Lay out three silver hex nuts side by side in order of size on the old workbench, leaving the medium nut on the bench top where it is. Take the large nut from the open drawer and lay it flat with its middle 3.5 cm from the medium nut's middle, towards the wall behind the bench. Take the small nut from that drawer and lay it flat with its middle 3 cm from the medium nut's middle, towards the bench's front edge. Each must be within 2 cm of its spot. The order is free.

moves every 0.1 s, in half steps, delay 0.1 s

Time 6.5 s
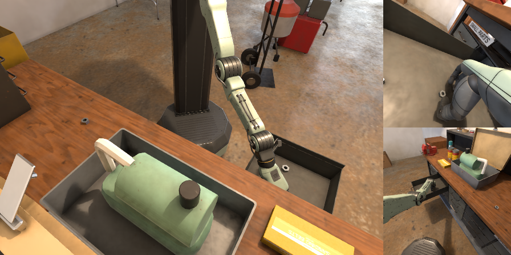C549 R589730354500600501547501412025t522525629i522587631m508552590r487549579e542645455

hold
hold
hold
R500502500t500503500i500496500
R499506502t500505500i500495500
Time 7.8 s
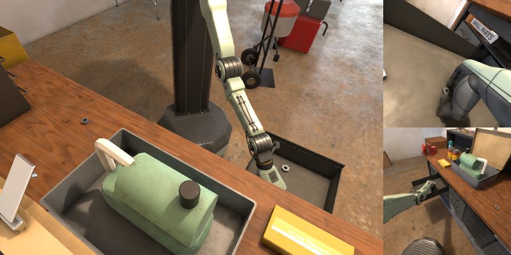C549 R589734355500600501547501412016t523531628i523580630m508552589r487549580e542645454

R500510500
R500512500
R500512500
R500500500t500499501
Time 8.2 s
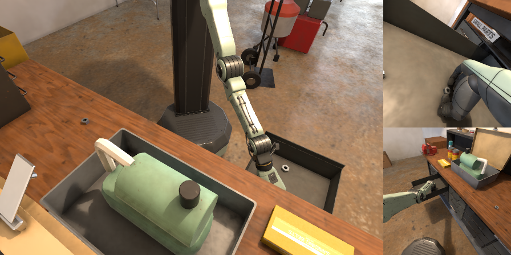C549 R589736355500600500547500412016t523532628i523580629m508552590r487549580e543643452

R499498502i500502502
hold
hold
hold
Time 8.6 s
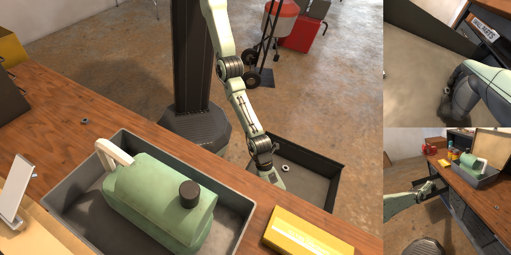C549 R589736355500600501547500412017t523531629i523581630m508552590r487549580e543643452

Ri499501501
Rt500502500i500499501
Rt500505500i500495501
R499502502
Ri501495500
Rt500502500i501495500
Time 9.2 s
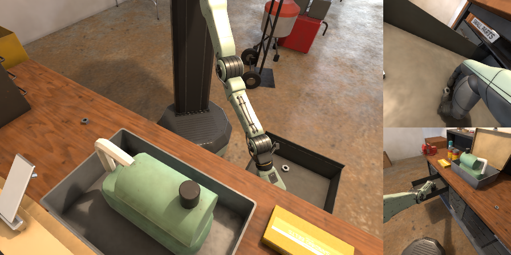C549 R589736355500600501547500412011t523535629i523577631m508552590r487549580e543644452

Ri501495500
Rt499502500i500495500
R500502500t500503499i500495500
Rt500500499i500499500
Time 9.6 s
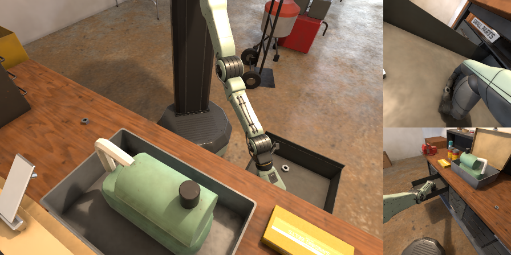C549 R589736355500600501547500412006t522537629i524572631m508552590r487549580e543644452

Rt500502498i500498498m500500498r500500498
Rt501505497i501496497m500499496r500500496
hold
Rt501505498i501495498m500500496r500500496
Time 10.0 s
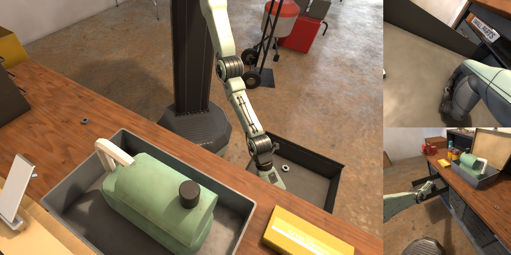C549 R589736355500600501547501412005t522537628i524571630m508552588r487549578e543643452

R500502500t500505499m500500496r500500497
Rm500500496r500500497
Rm500500496r500500497
hold
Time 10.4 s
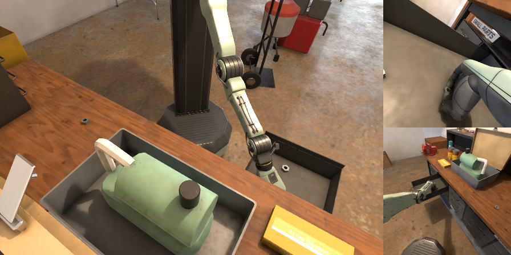C549 R589736355500600501547500412004t523538628i524571630m508552582r487549573e543643452

Rm500500496r500501497
hold
hold
R500494500m500502498r499501498
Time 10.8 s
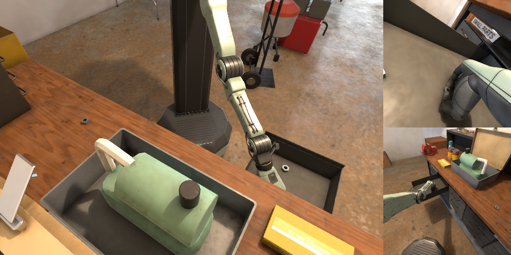C549 R589736355500600501547500412004t523538628i524571630m508552578r487550570e543643452

R500484500
R500468500
R500454500
R500444500
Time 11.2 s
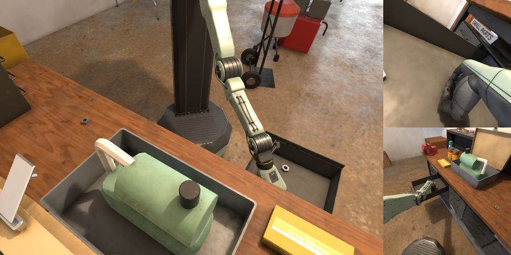C549 R589734355500600501547501412005t523538628i524571630m508554576r486551568e542646455

R500442500
R499452502
R500462500
R500480500
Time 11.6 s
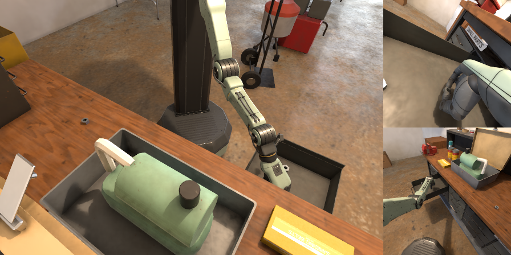C549 R589720355500600500547500412005t523538628i524571630m508554576r486551568e541650459

R500494500
hold
hold
R500484500
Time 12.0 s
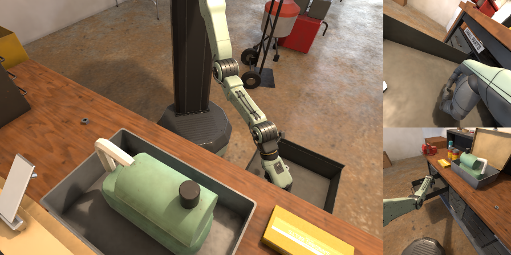C549 R589718355500600501547501412005t523538628i524571630m508554576r486551568e541651459

R500464500
R496440501
R487424502
R473412505
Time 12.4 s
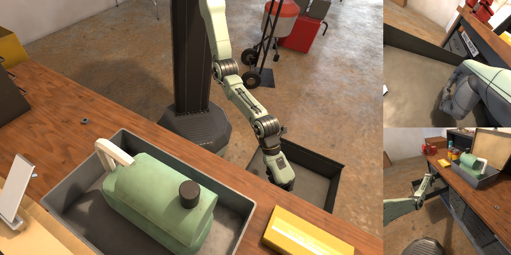C549 R588708355500600500547500412005t523538628i524571630m508554576r486551568e540651460

R461406509
R443410516
R431422522
R421434525
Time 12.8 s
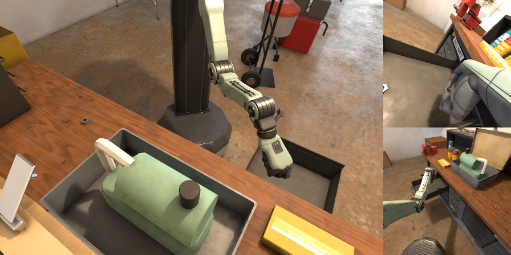C549 R578688358500600500547500412005t523538628i524571630m508554576r486551568e536654462

R412442528
R409448529
R410448527
R407450529502502501500
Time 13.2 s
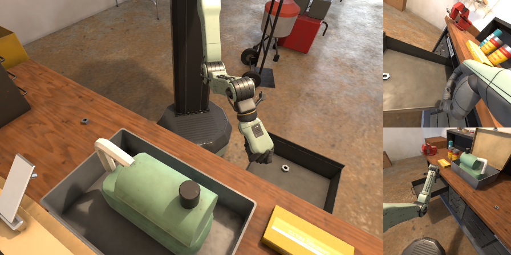C549 R559675365501600500547499412005t523538628i524571630m508554576r486551568e528657464

R405454528502506501500
R405458528502516501500
R408462527504526501500
R417468524504532501500t500504499i501494497r500501500
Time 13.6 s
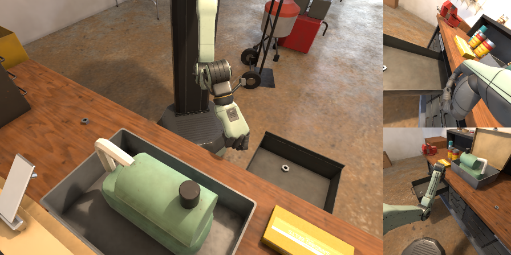C549 R538665371501600499538499408005t523538628i524571630m508554576r486551568e520659466

R426474518502536501500
R430478518502538501500
R430480518502538501500
R430482518502538501500
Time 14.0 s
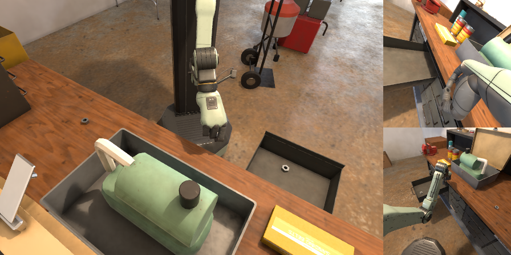C549 R522659375501600500512500401005t522538628i524571630m508554576r486552568e515660468

R431482516501536503500
R431484516501536503500
R429488515502538501500
R427490514502538501500
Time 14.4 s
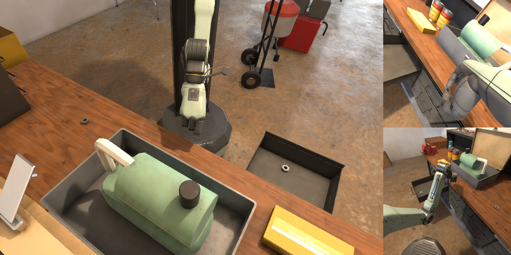C549 R506655379501600500484500401005t522538628i524571630m508554576r486552568e512660468

R427490514501538503500
R429490515501536503500
R429492515500536500500
R429494515500538500500
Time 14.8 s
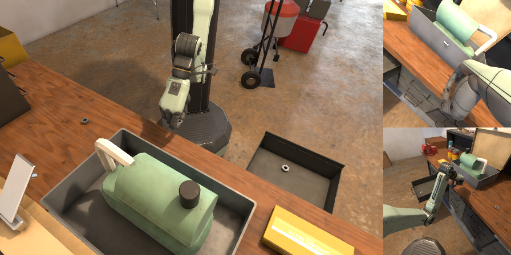C549 R490653382501600500456501410005t522538628i524571630m508554576r486552568e508660468

R429496515501538503500
R429496515501538503500
R429496515501538503500
R430496513501536503500
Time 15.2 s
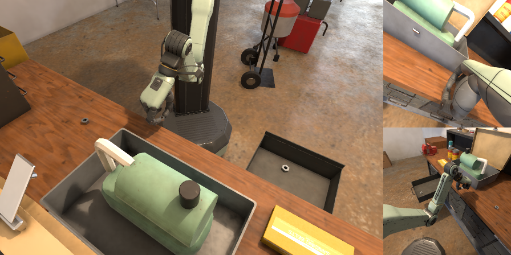C549 R474652386501600500432501427005t522538628i524571630m508554576r486552568e504659468

R430498513500536500500
R431498516500536500500
R431496516501536503500
R430496513501536503500
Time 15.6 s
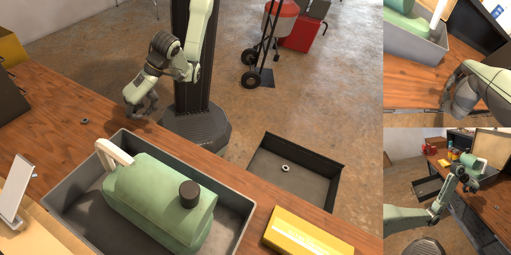C549 R458652389502600500414501448005t522538628i524571630m508554576r486552568e499657466

R430498511500536500500
R428496513499538502500
R429496515501538503500
R431496514502536501500
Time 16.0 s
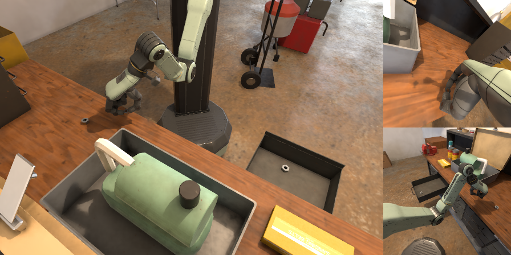C549 R442651392501600500403501475005t522538628i524571630m508554576r486552568e494653463

R430498513502536501500
R429498515499536502500
R426498516499536502500
R417502517501532503500
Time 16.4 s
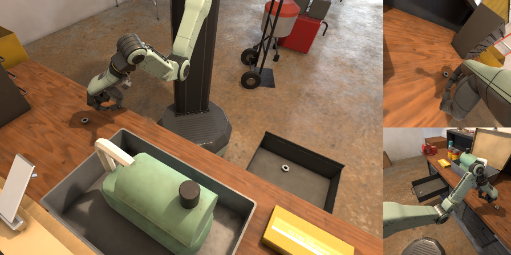C549 R426651395502600500400502504005t522538628i524571630m508554576r486552568e486648459

R411508517499528502500
R429528515499520502500
R456546510499510502500
R482544504
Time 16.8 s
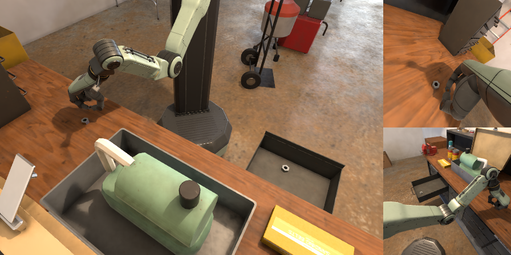C549 R409655399501600500402501522005t522538628i524571630m508554576r486552568e478643458

R496532501
R502518501
hold
R503500499500500500500
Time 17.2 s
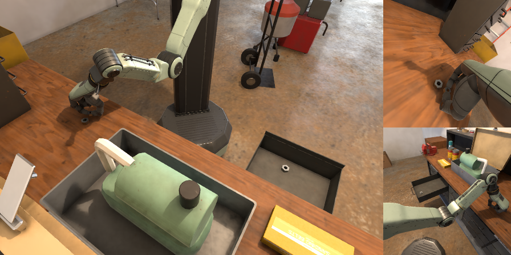C549 R407661399501600500403501523005t522538628i524571630m508554576r486552568e478645461

hold
R500500500
R499502502
R501508503
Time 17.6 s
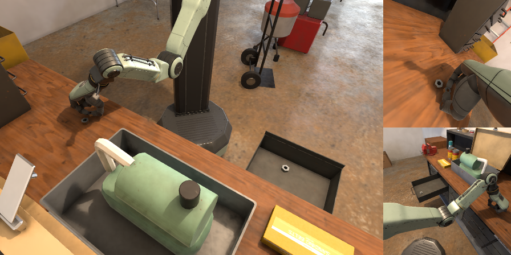C549 R407661399501600500403501523005t522538628i524571630m508554576r486552568e478645461

R501510503
R500510500
R500510500
R500510500
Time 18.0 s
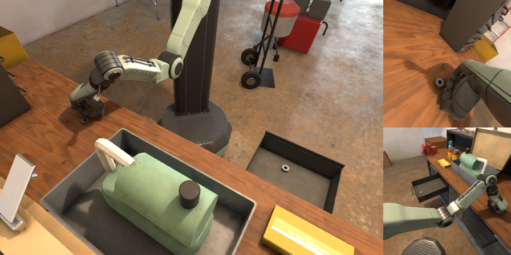C549 R407664399501600500403501523005t522538628i524571630m508554576r486552568e479646462

R500510500
R500510500
R500510500
R500510500
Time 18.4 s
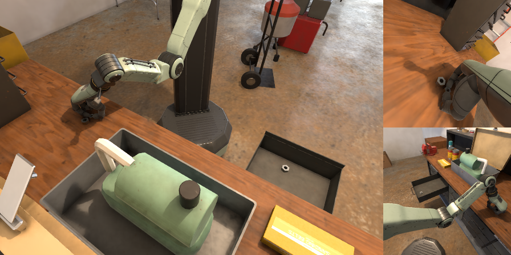C549 R407666399501600500403501523005t522538628i524571630m508554576r486552568e479647462

R500500500
hold
hold
hold
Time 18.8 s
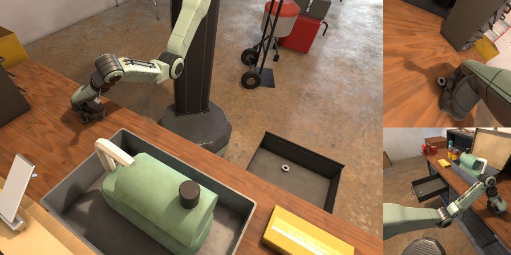C549 R407666399501600500403501523005t522538628i524570630m508554576r486552568e479647462

hold
hold
Rt500503499i500496498
Rt500501500i500499500
Rt500499500i500501500
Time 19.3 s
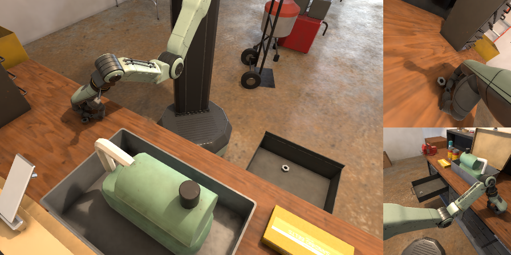C549 R407666399501600500403501523006t522537628i524571630m508554576r486552568e479647462

hold
Rt500499500i500501500
Rt500499500i500501500
Rt500495500i499505500
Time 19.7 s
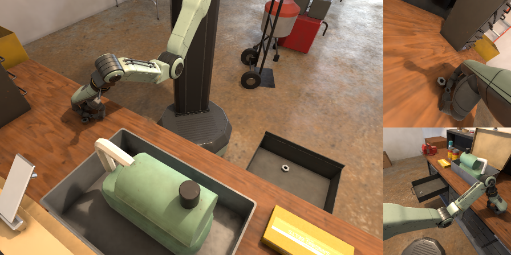C549 R407666399501600500403501523007t522536629i524572630m508554576r486552568e479647462

Rt500491502i498511500m500499506r500498505
Rt500490502i498516500m500498509r501497508
Rt500491500i498516500m500498509r501497508
Rt500493499i499506500m500500507r500499506
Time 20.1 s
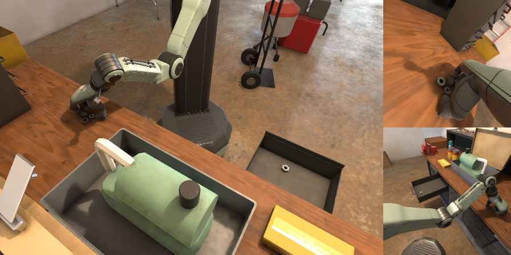C549 R407665399501600500403501523023t522527630i522586630m508552583r487549574e479647462

Rt500495499i500499501r500500504
R503494499t500501500m500501503r500500503
R503480499i500499500r500500501
R503460499t500505499i501497499m500500498r500501498
